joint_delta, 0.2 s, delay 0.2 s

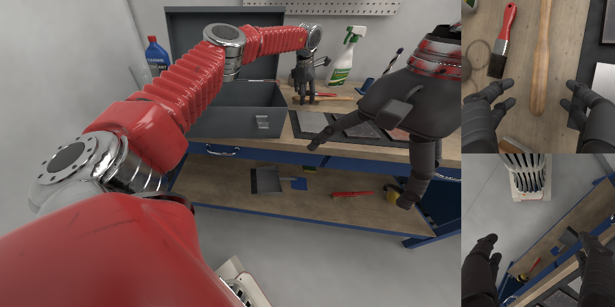R joints 104 0 -64 96 99 -115 9, 391 78 148, 0 0 -100, 0 100 0, 126, tips 18 -74 147, 18 74 147, -18 74 147, -18 -74 147. L joints 113 36 -112 44 -73 66 -123, 774 418 49, 40 -3 -92, -57 -79 -22, 84, tips 18 53 147, 18 -47 147, -18 -47 147, -18 47 147. Torso joints 325. Camera 109 66 350, 42 57 -71, 81 -59 0

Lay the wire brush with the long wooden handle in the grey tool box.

L478484505470503490487471t500486500i500517500m500517500r500483500
